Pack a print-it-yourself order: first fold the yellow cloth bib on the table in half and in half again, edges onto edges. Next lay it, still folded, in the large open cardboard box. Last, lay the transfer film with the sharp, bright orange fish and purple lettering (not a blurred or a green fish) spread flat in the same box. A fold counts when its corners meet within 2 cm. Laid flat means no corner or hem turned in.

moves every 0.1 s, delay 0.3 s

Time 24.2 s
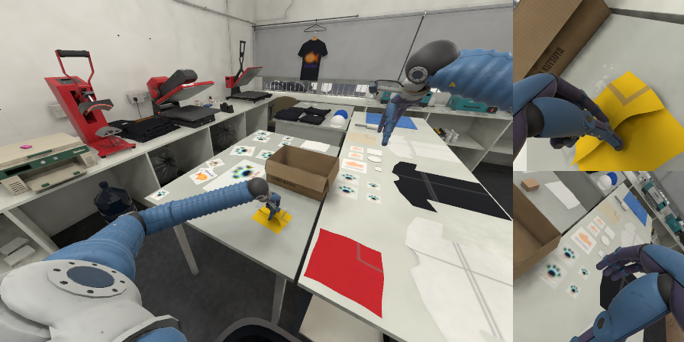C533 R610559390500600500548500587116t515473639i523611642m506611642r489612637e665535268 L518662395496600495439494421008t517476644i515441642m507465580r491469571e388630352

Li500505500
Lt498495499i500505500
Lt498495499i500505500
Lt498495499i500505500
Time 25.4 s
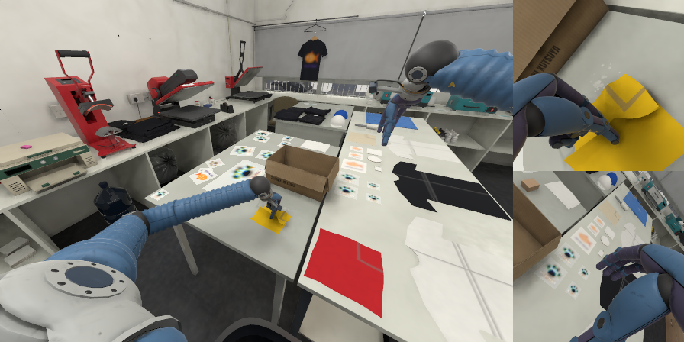C533 R609559390500600500548500588116t515473639i523611642m506611642r489612637e665535269 L519662395495600494439492422000t516467644i515452642m507464579r491468568e388630352

Lm500500496r500499496
Lm500500496r500499497
L499498499r500499497
L499496499m500500496r500499497
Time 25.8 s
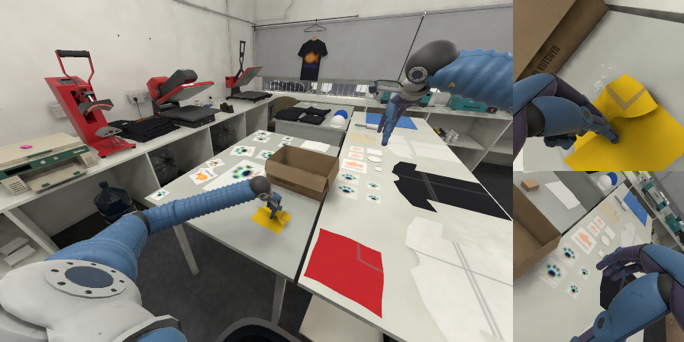C533 R609559390500600500548500588116t515473639i523611642m506611642r489612637e665535269 L519662395495600494439492421000t517467644i515452642m506463577r491467563e388630352

L500494499r500499497
L500492498r500498498
L499488496m500500496
L498485495
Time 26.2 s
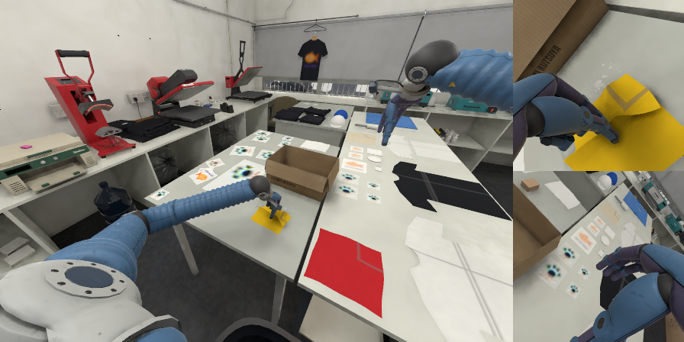C533 R610559390500600500548500587116t515473639i523611642m506611642r489612637e665535268 L518661395495600493439492421000t517467644i515452642m506462576r491466559e388630352

L497484495
L498485496m500500496
L499490497
hold
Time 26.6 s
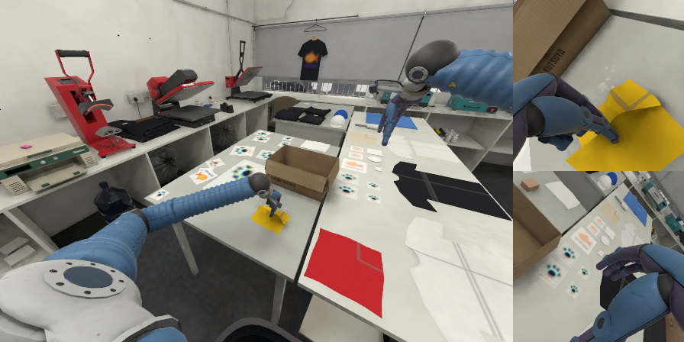C533 R610559390500600500548500587116t515473639i523611642m506611642r489612637e665535268 L518656394495600494439492421000t517467644i515452642m506462575r491464558e388628353

Lm500500496
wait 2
Lm500500496
L500497499
L500492498
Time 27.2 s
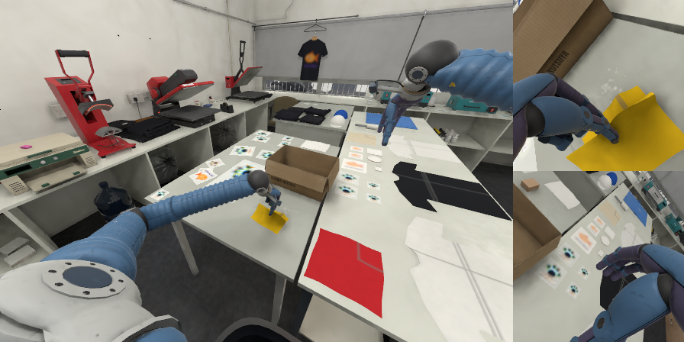C533 R610559390500600500548500587116t515473639i523611642m506611642r489612637e665535268 L517654393495600494439492421000t517467644i515452642m506462572r491464558e387627353

L499488497
L498486496e501494505
L498486496m501500497e501493505
L499485496
L499485497
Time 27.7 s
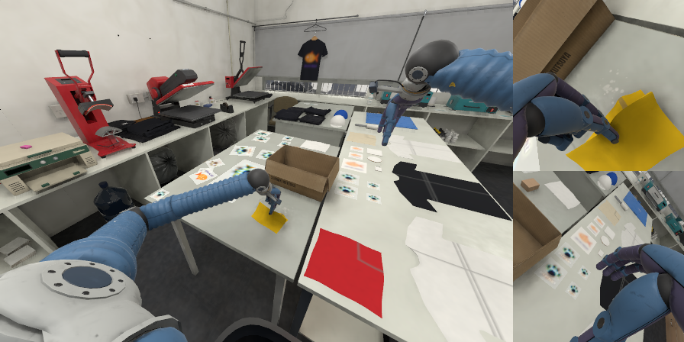C533 R610559390500600500548500587116t515473639i523611642m506611642r489612637e665535268 L517651393495600494439492421000t517467644i515452642m506462571r491464558e387626354

L499491497
hold
hold
hold
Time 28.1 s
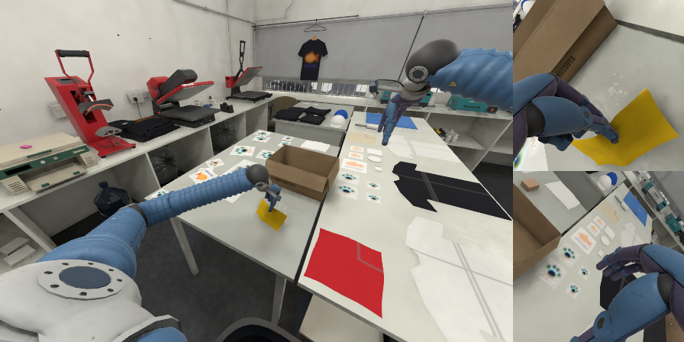C533 R610559390500600500548500587116t515473639i523611642m506611642r489612637e665535268 L516646392495600494439492422000t517467644i515452642m507461570r491464558e387624355

hold
hold
hold
L503495502
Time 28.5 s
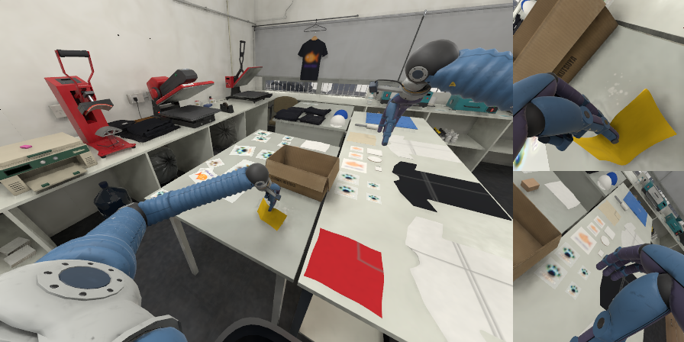C533 R610559390500600500548500587116t515473639i523611642m506611642r489612637e665535268 L516646392495600494439492421000t517467644i515452642m507461570r491464558e387624355

L505493506
L508493509499500501500
L510495510498500502500
L512498512
L512501513499500501500
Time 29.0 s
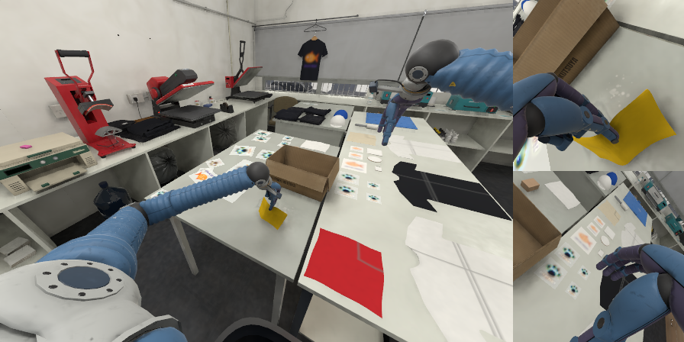C533 R610558390500600500548500587116t515473639i523611642m506611642r489612637e665535268 L517644394495600493439491421000t517467644i515452642m507461570r491464558e390624357

L512503513498500501500
L510504511
L506502506500500501500
hold
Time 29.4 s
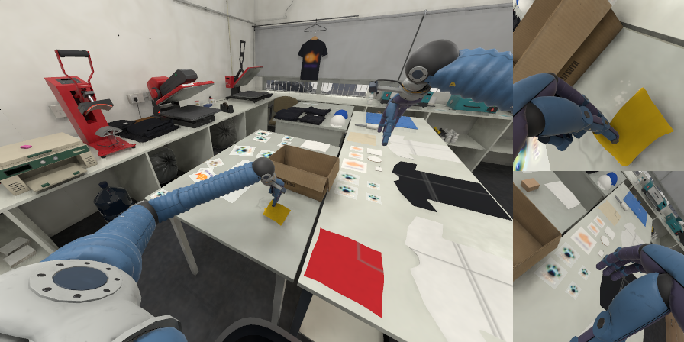C533 R609559390500600500548500587116t515473639i523611642m506611642r489612637e665535268 L522645399493599490439488422000t517467644i515452642m507461570r491464558e397625360

L501498499
hold
hold
L499494497504500496500
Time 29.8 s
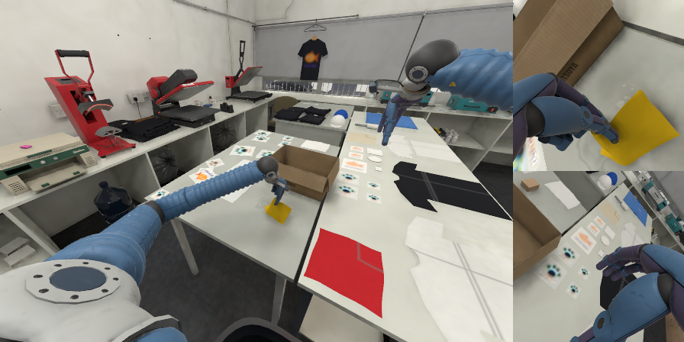C533 R609559390500600500548500587116t515473639i523611642m506611642r489612637e665535268 L524646402491599489439486422000t517467644i515452642m507461570r491464558e399626361

L497491496509500493500
L495489494513500490500
L495490492514500489500
L494493491515500488500
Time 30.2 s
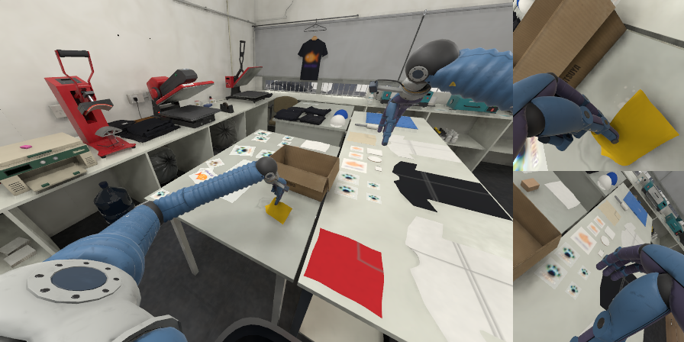C533 R609559390500600500548500587116t515473639i523611642m506611642r489612637e665535268 L524645402496600496439494421000t517467644i515452642m507461570r491464558e395626359

L494495490515500488500
L493498488514500489500
L492501487513500490500m500501497
L491504487511500491500
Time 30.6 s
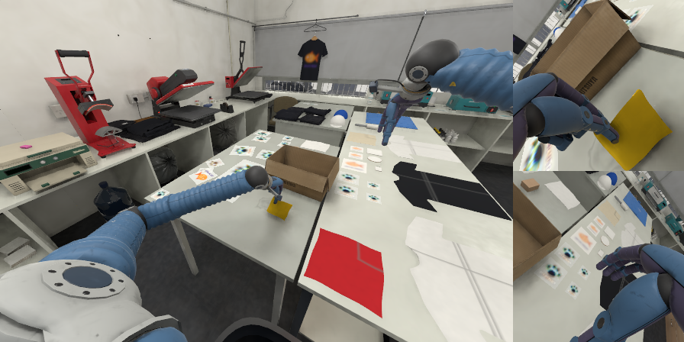C533 R609558390500600500548500587116t515473639i523611642m506611642r489612637e665535268 L522642400513598517440521423000t517467644i515452642m507461570r491464558e384627351

L492504488508500493500e480502481
L496502493505500496500
L499500497
L500499499
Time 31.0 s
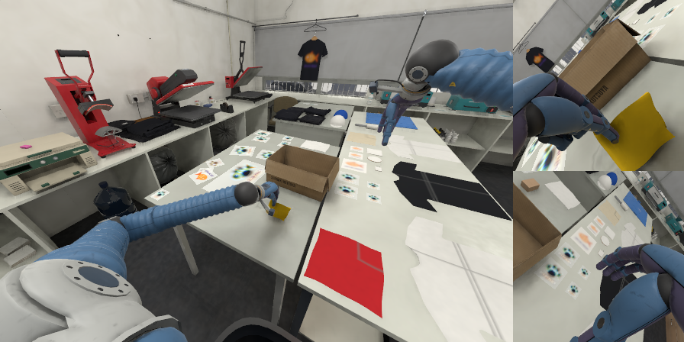C533 R610558390500600500548500588116t515473639i523611642m506611642r489612637e665535269 L519643396525591532444541428000t517467644i515452642m507462570r491464558e373628341

hold
R501498498
hold
hold
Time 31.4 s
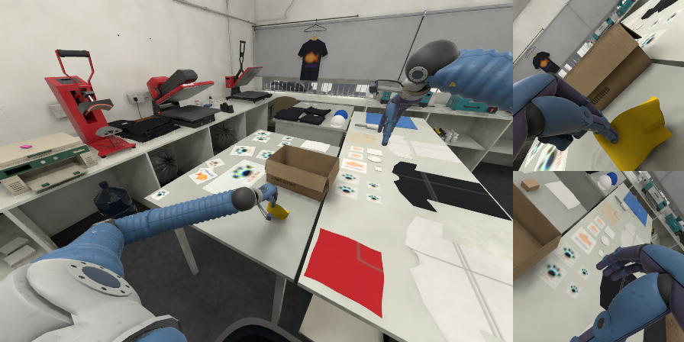C533 R610559390500600500548500588116t515473639i523611642m506611642r489612637e665535268 L519643396526590533444543429000t517467644i515452642m507462570r491464558e372628340

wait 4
L497498493504500497500
L494498488508500494500
L493500483509499493500
R500498498 L493502481509498493500
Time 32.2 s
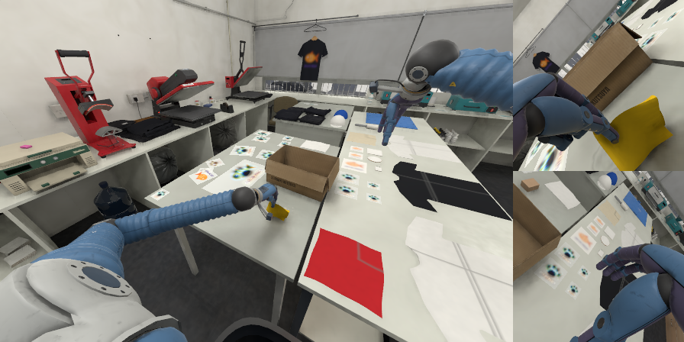C533 R610559390500600500548500587116t515473639i523611642m506611642r489612637e665535268 L519643396527590534445543429000t517467644i515452642m507462570r491464558e371629339

L493506479509498494500
L493509478508498494500
L493512478507497495500e493520467
L494513479506497496500e495519469
